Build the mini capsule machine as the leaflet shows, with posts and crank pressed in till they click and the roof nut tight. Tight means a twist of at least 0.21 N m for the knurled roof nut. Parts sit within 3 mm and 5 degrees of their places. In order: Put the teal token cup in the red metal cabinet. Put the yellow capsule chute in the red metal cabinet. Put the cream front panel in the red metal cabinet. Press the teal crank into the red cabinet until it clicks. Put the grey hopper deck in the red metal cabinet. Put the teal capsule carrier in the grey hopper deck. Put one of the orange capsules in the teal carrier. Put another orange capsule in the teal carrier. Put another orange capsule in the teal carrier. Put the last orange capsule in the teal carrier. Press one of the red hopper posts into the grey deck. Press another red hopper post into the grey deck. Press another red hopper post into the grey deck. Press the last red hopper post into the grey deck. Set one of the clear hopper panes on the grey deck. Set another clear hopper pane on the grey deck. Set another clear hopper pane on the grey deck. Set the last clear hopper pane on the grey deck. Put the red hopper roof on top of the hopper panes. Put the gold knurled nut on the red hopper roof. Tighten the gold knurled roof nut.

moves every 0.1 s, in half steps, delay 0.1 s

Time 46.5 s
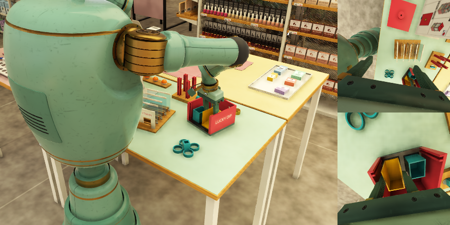C531 R545686558511599508439500580045e549591494 L457626562500600500563500578110e400552602

hold
R501502498500498500515
R501502498500498500506
R500502497500500500500
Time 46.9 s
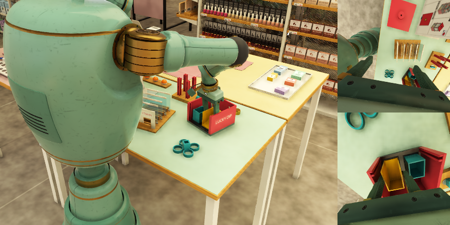C531 R545686559511599508439500579060e549591495 L457626562500600500563500578110e400552602

hold
R498496499 L500498500
R498482499 L494498510
R495466496 L486498525
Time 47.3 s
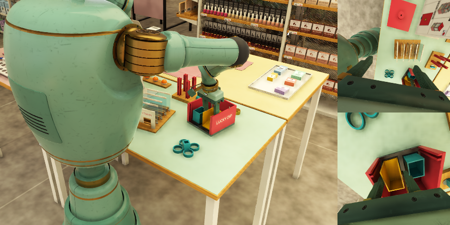C531 R545686558511599508439500579051e549592494 L457626562500600500563500578110e400552602

R487452491 L474496549
R475446483 L463494571
R451452471500502500500 L457494584
R426462463499506502475 L454494590
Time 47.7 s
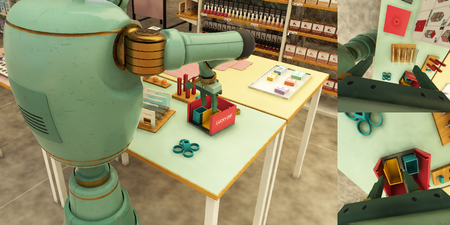C531 R541676555511599509439500579051e552585492 L451625575500600499563500578110e389555603

R409472471497516503500 L454496590
R400480488497530503500 L456496591
R393486505496542505500 L454496593
R391490517498550506500 L453494594
